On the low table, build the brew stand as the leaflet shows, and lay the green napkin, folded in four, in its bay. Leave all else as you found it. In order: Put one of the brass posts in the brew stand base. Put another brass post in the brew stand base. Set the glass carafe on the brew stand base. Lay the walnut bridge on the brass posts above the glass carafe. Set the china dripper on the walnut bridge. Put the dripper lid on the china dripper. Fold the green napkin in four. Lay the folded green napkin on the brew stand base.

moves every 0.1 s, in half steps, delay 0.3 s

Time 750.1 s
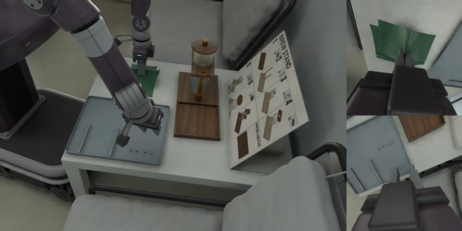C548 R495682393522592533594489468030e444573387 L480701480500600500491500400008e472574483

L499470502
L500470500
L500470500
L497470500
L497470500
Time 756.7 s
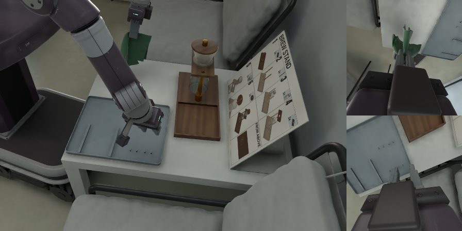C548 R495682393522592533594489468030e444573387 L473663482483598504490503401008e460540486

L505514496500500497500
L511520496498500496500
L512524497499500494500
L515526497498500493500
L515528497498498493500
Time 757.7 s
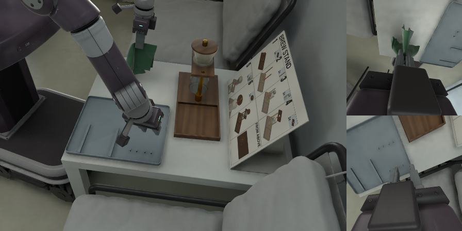C548 R495682393522592533594489468030e444573387 L480673480490600502491501400008e467549484

L523518493497500490500
L523518493497500490500
L525518494497500490500
L525518494497500490500
L524520495497500490500
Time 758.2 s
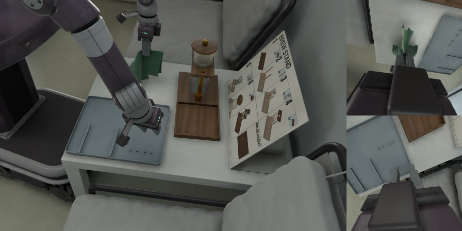C548 R495682393522592533594489468030e443573387 L486679478499600500491500400008e471554483

L522520494497500490500
L520520493497500490500
L522520491497500490500
L523522493498500493500
L522520491498500493500
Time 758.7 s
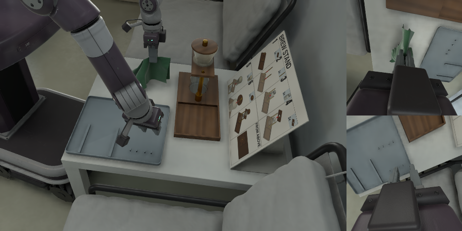C548 R495682393522592533594489468030e443573387 L493685476507600498491499400008e475560482

L520520493497500490500
L519522495497500490500
L519522495497500490500
L520522493497500490500
L520520493498500493500
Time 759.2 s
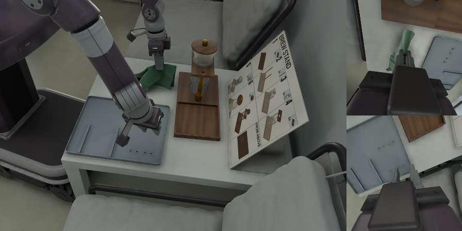C548 R495682393522592533594489468030e443573387 L499692474514599496491497400008e478567481

L519520495498500493500
L522522494497500490500
L516524495498500493500
L512524494499500494500
L511526496499500494500
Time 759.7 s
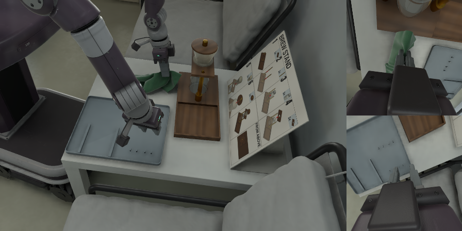C548 R495682393522592533594489468030e443573387 L505699473522597494490496401008e481574480

L510526497498500496500
L507524498498500496500
L504520498
L503514500
L503508500
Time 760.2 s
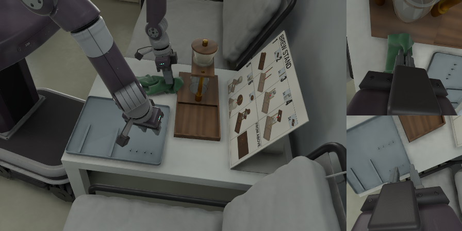C548 R495682393522592533594489468030e443573387 L508706471525597493490495401008e482581479

L501504498
hold
hold
hold
hold
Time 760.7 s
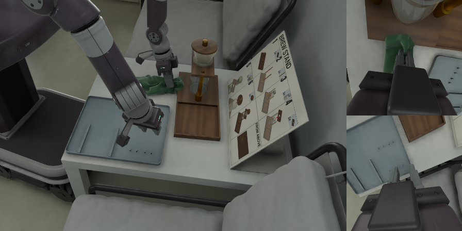C548 R495682393522592533594489468030e443573387 L509709471526596493490495401008e483585479

R496498505 L499498502498500499508
R493500510499502502504 L499498502498500499518
R489500514498502503500 L499496502
R487502517495502504497 L497490500500498500503
R487502520495504504500 L493478502499494502500
R485502519495504504500 L486466505498488503505
R485502519496502505500 L480456507498480506500
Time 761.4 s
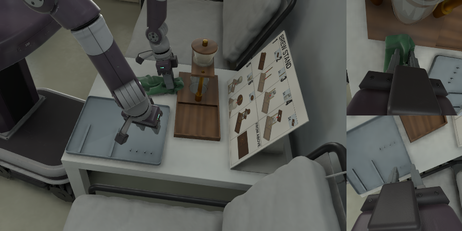C548 R493683395521593532594490467033e444572390 L509708471526596492490494401029e483584479

R487500517496502505500 L476454509497474508500
R485502519495504504500 L476462509495472506500
R484502521495504504505 L476474509495472506500
R484502521495502504500 L477484510495472506500
R488502519495502504500 L477492510495472506503
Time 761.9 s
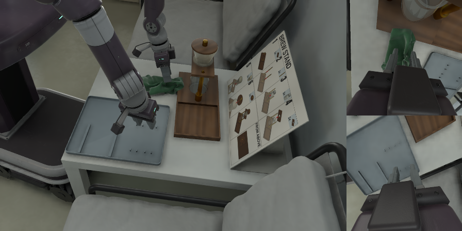C548 R490684400518595527593492464031e444570394 L505698473523597494508492401034e480573480

R488502519496504505500 L477496510495472506500
R487500517496504505500 L479496511495472506500
R484500518495504504500 L479494511497472508500
R485502519495502504503 L474494511498472506500
R485502519496502505500 L474494511496472505500
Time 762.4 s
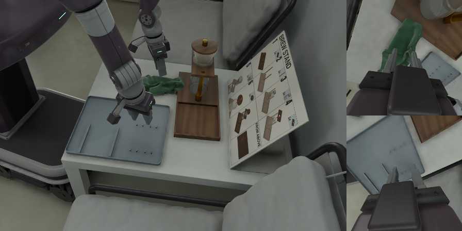C548 R486685405515596522592494461036e444568399 L498695476519598495535488407037e479570481

R487502517496504502496 L476494512496472505503
R485504516496504502500 L475494513498472506500
R485504519495504504500 L476496512498472506500
R485502519496504505507 L477496510498472506500
R487502517496502505500 L479496511498472506500
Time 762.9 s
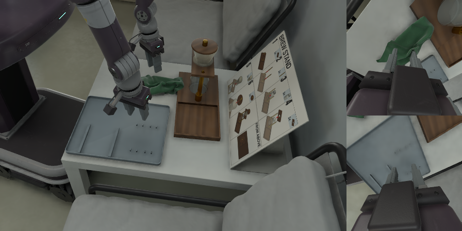C548 R483686411513598517591495459039e444567404 L492694479515599496560488421040e478568482

R487502517495502504500 L479498511498472506500
R487502520495504504500 L477500510498472503500
R485502519496504505500 L476500512498470503500
R487502517495502504500 L477500513499470504500
R484502518495502504500 L479500511499472504500
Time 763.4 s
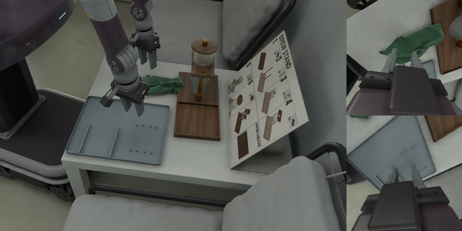C548 R479687416509599512590497456036e446566410 L486694482510599497580490441040e478567484

R485502519498504503505 L479500511499472504500
R485502519498504503500 L477502513499472504500
R487500517495502504500 L477502513499472504500
R487502517495502504500 L477502513500472503500
R488502519495504504500 L476502512500472503500
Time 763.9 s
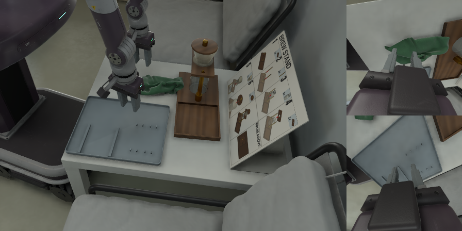C548 R475688421506600508588498453041e446565416 L480694485507600499594493466040e478568486

R487502517496504505500 L476502512499470504500
R487502517496502505500 L479500511499472504500
R488502516496502502503 L481500511500476503500
R490502513496502502500e497502508 L484502508500480503500e510506503
R493500510498502503500 L486500505499484502500
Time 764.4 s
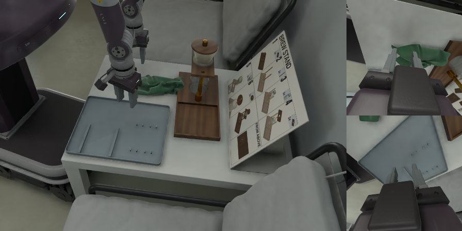C548 R472688426502600503587499450041e446566422 L474695489503600499600497493040e479569488

R494500505499502502496 L490500503500488500500
R495500504 L493500502
hold
hold
hold
